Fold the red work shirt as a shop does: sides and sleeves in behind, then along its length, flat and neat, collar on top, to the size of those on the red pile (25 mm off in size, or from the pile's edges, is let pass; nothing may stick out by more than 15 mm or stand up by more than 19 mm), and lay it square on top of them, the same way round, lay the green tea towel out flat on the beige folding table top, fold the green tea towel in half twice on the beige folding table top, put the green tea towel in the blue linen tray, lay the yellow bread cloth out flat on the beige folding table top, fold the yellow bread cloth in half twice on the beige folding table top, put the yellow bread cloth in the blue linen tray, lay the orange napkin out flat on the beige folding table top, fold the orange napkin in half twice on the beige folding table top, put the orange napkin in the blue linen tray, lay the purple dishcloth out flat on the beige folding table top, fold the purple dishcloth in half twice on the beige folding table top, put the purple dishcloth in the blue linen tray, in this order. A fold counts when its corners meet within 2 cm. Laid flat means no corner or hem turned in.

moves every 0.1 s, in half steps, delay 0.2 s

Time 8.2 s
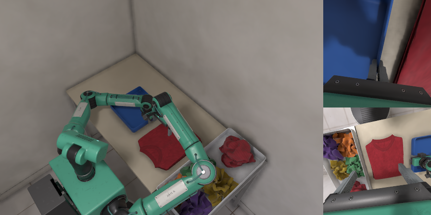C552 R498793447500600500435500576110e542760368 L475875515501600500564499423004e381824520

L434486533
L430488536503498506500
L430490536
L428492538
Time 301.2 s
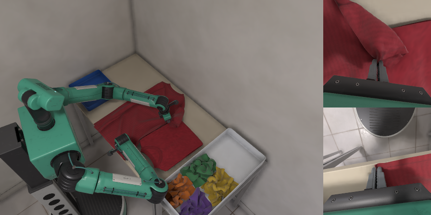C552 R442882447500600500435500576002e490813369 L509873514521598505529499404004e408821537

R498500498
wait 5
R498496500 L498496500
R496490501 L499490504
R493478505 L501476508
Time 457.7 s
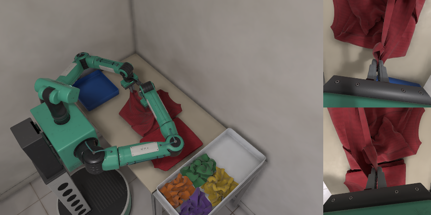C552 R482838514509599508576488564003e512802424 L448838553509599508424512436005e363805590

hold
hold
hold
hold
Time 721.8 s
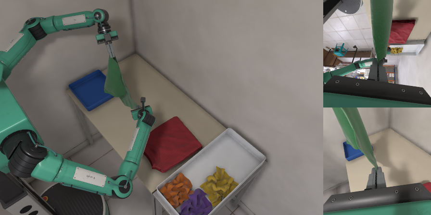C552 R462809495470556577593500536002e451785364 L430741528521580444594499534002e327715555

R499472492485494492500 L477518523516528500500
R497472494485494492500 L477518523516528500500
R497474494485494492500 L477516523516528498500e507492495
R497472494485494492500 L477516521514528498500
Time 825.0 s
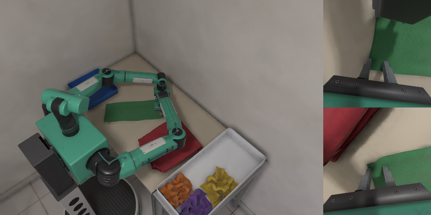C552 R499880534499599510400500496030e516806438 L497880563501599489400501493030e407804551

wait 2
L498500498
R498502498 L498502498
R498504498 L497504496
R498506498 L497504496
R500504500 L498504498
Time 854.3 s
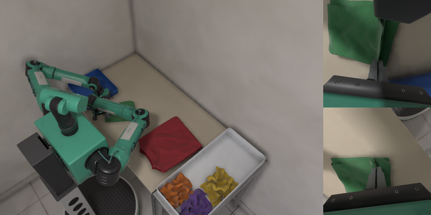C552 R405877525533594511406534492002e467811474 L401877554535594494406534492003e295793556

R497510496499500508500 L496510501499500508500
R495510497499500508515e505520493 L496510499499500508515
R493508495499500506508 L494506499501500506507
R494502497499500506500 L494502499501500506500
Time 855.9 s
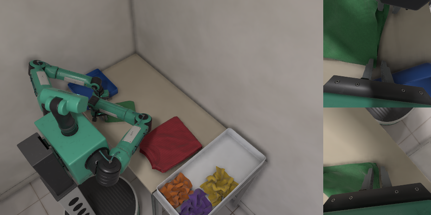C552 R397880522512599509401513491017e470818470 L394881554514599492401513491020e299794558

R489484493499500508500 L487484496501500508500
R489470495499500508504 L489472495499500508506
R492460497499500508500 L492460497499500508500
R494456497499500506503e504494501 L494456497499500508500
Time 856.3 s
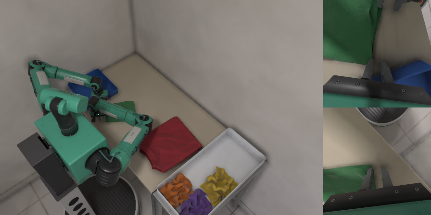C552 R393879521506599509401506491022e471820470 L391879554508599492401508491020e299793558

R495458497499500506500 L494458497501500506503
R495464497 L494464497499500506504
R498474498501500504500 L498474498
R498484498 L499484496
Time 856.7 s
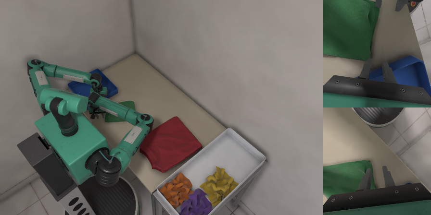C552 R392870521500600508400501491029e472818470 L389871554503600492400502491030e297792557

R499492496
R499496496500500500504
hold
hold
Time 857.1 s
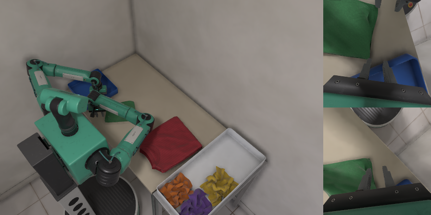C552 R391867521499600508400499491029e473817470 L388868554501600491400501491030e297791557

R500498498500500500497
hold
hold
hold
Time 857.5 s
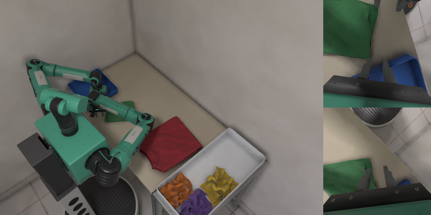C552 R392867521499600508400499491030e473817470 L388868554501600491400501491030e297791557

R506500497
R512504500
R523508503498500500500
R531514506494500499503
R541518506492500499500
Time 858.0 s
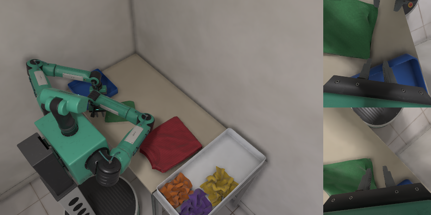C552 R393868521499600508400499491030e474817470 L388868554501600491400501491030e297791557

R545520508492500499495
R545520508494500499500
R541520506494500499500
R531522504
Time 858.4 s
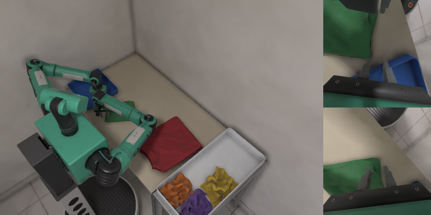C552 R400872523499600503400499491028e477818468 L388868554501600491400501491030e297791557

R516524502
R506522499
R500518498500500500500e493516495
R499512496
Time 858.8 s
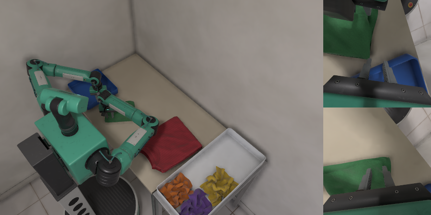C552 R407877524500600500400500491028e480819466 L388868554501600491400501491030e297791557

R499508496
L500498498
hold
hold
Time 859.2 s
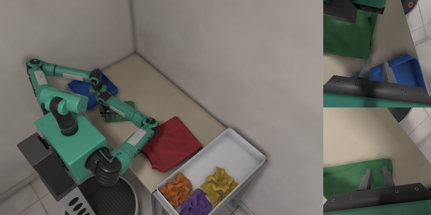C552 R407880524499600500400499491028e479821465 L388868554501600491400501491030e297791557

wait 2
R500500498
R500502498
R500504498
hold
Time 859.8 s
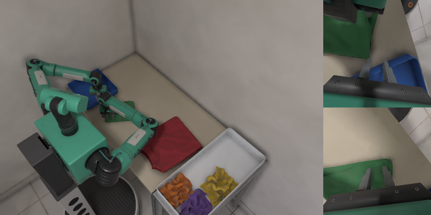C552 R407880524499600500400499491028e479821465 L388868554501600491400501491030e297791557

R499502496
R499502496
R502502498
R502502498
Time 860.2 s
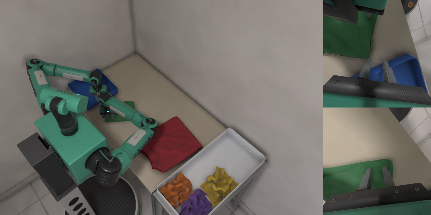C552 R407881524499600500400499491028e479822465 L388868554501600491400501491030e297791557

R500504498
R500504498500500500496
R502502498
R504502497500500500497
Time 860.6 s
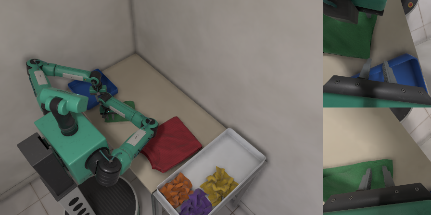C552 R407882524499600500400499491028e479822465 L388868554501600491400501491030e297791557

R506502497
R506502497500500500496
R506502497
R506502497500502500496
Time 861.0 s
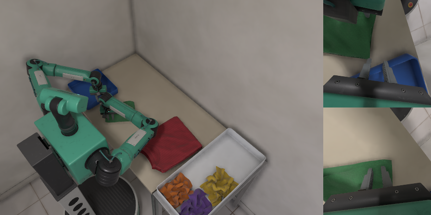C552 R408882524499600499400499491018e479822465 L388868554501600491400501491030e297791557

R506502497
R506502497500500500497
R506502497
R506502497500500500497
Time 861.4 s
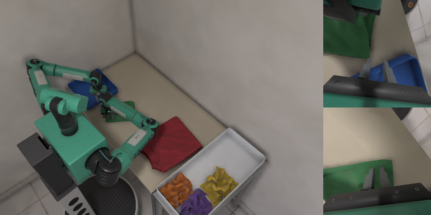C552 R408882524499600499400499492011e480822464 L388868554501600491400501491030e297791557

R506502497
R506502497500500498497
R506502499
R506502499
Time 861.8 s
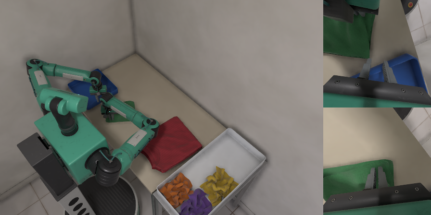C552 R409882524499600499400499491000e480822464 L388868554501600491400501491030e297791557

R506502497
R506502497
hold
hold
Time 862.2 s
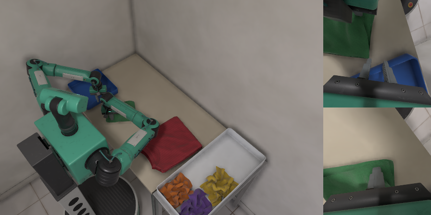C552 R410882524500600499400499491000e480822464 L388868554501600491400501491030e297791557

hold
R504500497
R504496497502500500506
R502492498
R499488496500500500507
R497484496
R495484497500500498520
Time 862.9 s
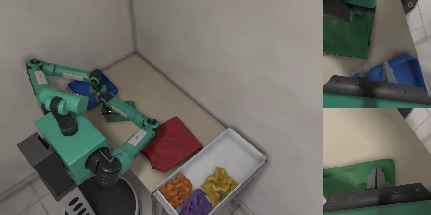C552 R410881524500600500400500491007e481821464 L388868554501600491400501491030e297791557

R492488497501500496500
R485492496503500494513
R485496496503500494500
R487500496501500496500
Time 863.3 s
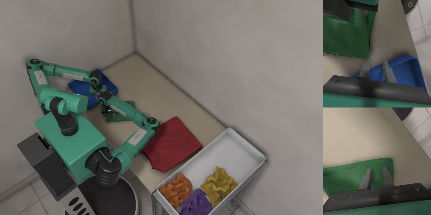C552 R409879524501600500400501491026e480820465 L388868554501600491400501491030e297791557

R494506497
R497512496500500498500
R499510496
R500504498
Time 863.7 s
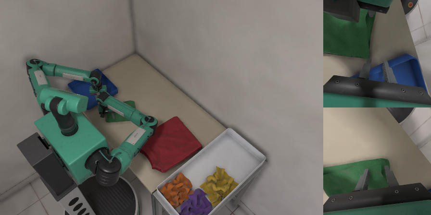C552 R407880524504600501400504491040e478819467 L388868554501600491400501491030e297791557

R500500498
hold
hold
hold
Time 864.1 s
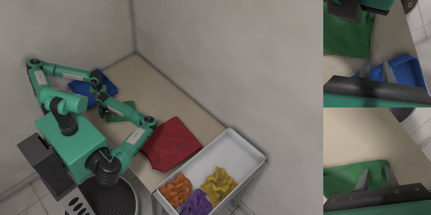C552 R407881524505600501401505491040e477820467 L388868554501600491400501491030e297791557

hold
R502500498
R502502498
hold
R500502498
hold
R500502498
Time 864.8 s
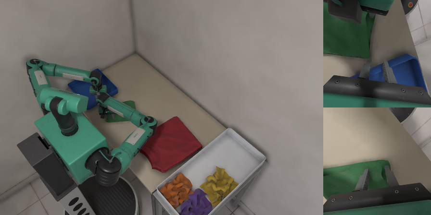C552 R407881524505600501401505491040e477820466 L388868554501600491400501491030e297791557

hold
R499502496
hold
hold
hold
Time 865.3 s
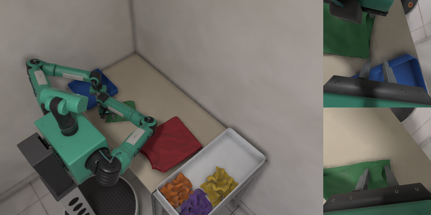C552 R407882524505600501401505491040e477820466 L388868554501600491400501491030e297791557

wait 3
R500502498500500502500
hold
R500500498500500502500
R500500498500500500496
R497502496
R495502497500500500496
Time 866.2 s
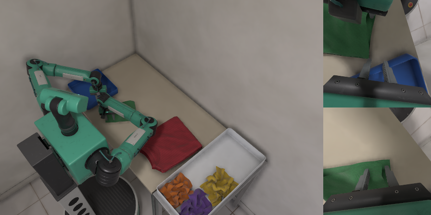C552 R407882524504600501400504491036e478820466 L388868554501600491400501491030e297791557

R495500497
R495500497500500500497
R495502497
R495502497502500498496
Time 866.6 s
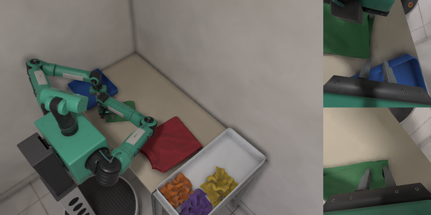C552 R406882524504600500400504491029e477820466 L388868554501600491400501491030e297791557

R494500497
R495500497500500498497
R498502498500500500490
hold
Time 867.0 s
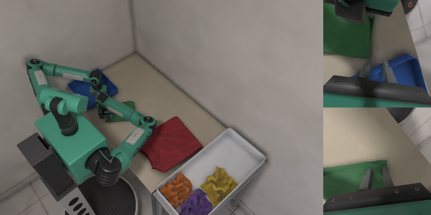C552 R405882524505600501401505491022e476820467 L388868554501600491400501491030e297791557

R499502496500500500509
hold
hold
hold
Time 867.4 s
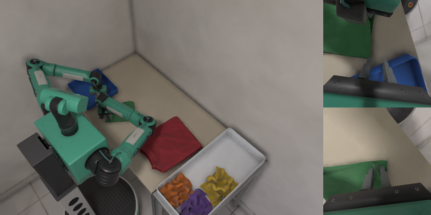C552 R405882524505600501401505491024e476820467 L388868554501600491400501491030e297791557

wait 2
R500502498500500502500
R500502498501500504504
R500500498501500506500
R500500498499500508500
R497500496500500512497
